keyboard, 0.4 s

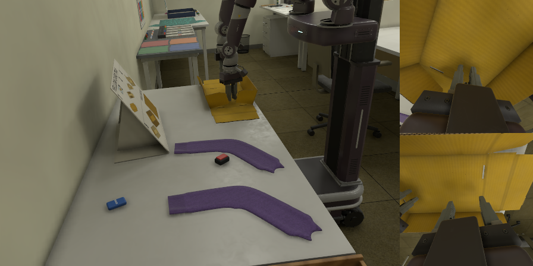R 88 466 1567, 0 100 0, -24 0 97, 59. L 105 526 1394, 0 100 0, 90 0 44, 17. Base. Camera 556, -4 45 89, 100 8 0

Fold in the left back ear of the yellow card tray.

R> d17 r22 w25 q14 x23 L> a5 r1 w7 q13 z9
